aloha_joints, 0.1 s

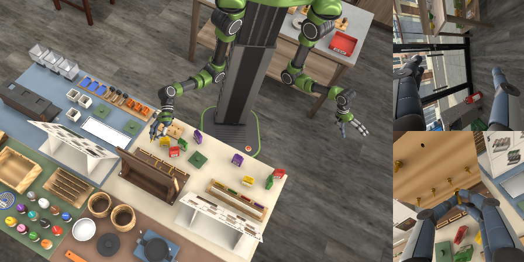R joints 50 -3 112 58 -65 73, 500 -546 1040, 63 -44 -64, -72 -64 -26, 0, tips 0 -7 144, 12 9 147, -12 2 144. L joints 40 -6 127 0 -100 0, 443 523 1060, 67 56 -50, -38 -32 -87, 126, tips 0 75 145, 12 -74 147, -12 -74 147. Torso joints 726. Base. Camera 1331 -444 2602, -49 6 -87, -1 100 8
[0.695, -0.105, 2.210, -0.001, -1.750, -0.001, 1.00, 0.000, 0.075, 0.145, 0.012, -0.074, 0.147, -0.012, -0.074, 0.147, 0.873, -0.051, 1.949, 1.011, -1.140, 1.269, 0.00, 0.000, -0.007, 0.144, 0.012, 0.009, 0.147, -0.012, 0.002, 0.144, 0.726, 0.000, 0.000, 0.000]

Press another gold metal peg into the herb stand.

[0.695, -0.106, 2.210, -0.001, -1.749, -0.001, 1.00, 0.000, 0.075, 0.145, 0.012, -0.074, 0.147, -0.012, -0.074, 0.147, 0.818, 0.004, 1.859, 1.144, -1.012, 1.015, 0.00, 0.000, 0.004, 0.140, 0.012, -0.003, 0.142, -0.012, -0.002, 0.142, 0.726, 0.000, 0.000, 0.000]
